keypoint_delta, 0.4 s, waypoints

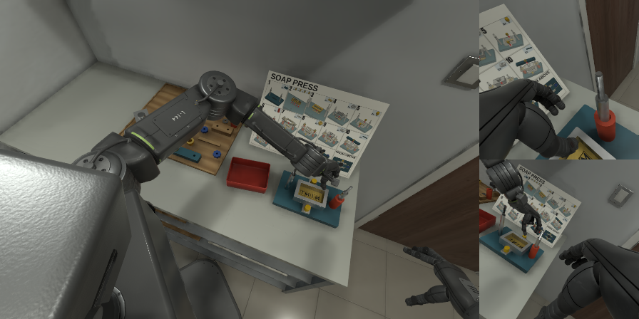R 376 503 51, -21 96 19, 31 -12 94, 81, tips 13 -10 103, 18 89 104, 3 90 105, -11 90 102, -24 88 86. L 321 642 341, 26 94 -23, -70 2 -72, 42, tips 13 -12 104, 20 -66 105, 5 -66 105, -8 -34 55, -18 -33 50. Base. Camera 753, 3 83 55, 100 -4 0

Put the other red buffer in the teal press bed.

R500500501499500499499500499t500500500 L373495607544496511503497538t499500500i500500500m500500500l500500500 B500500500
